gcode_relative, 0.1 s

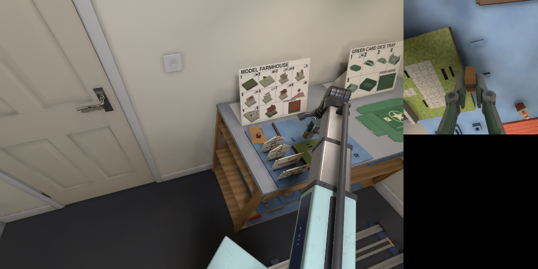R 777 120 923, 1 0 -100, 75 66 1, 13. Base. Camera 17 215 1590, 51 38 -77, 59 -81 0

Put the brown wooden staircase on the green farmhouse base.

G91 G1 X-7.9 Y-7.2 Z-0.1 A0.1 B0.0 C2.8 S7.9
